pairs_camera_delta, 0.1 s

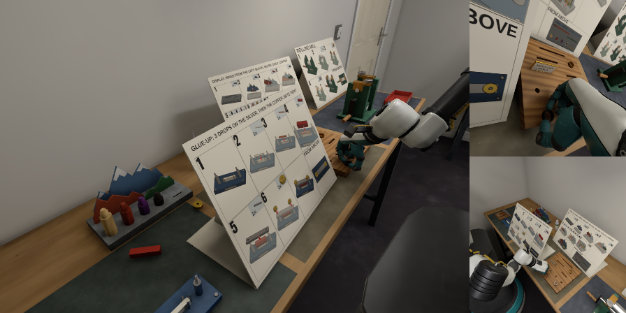R 345 26 793, 4 85 52, -26 -49 83, 12, tips 17 24 106, 19 58 108, 6 44 74, -10 40 66, -22 39 60. Base. Camera 1345, -4 -85 -52

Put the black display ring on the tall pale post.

position x=+0 y=-6 z=-4 grip=-5 thumb thumb_x=+0 thumb_y=+5 thumb_z=-1 index index_x=+0 index_y=-2 index_z=-2 middle middle_x=+0 middle_y=+0 middle_z=-3 ring ring_x=+0 ring_y=+0 ring_z=-3 little little_x=+1 little_y=+0 little_z=-3 | base forward=+0 left=+0 turn_left=+0.0
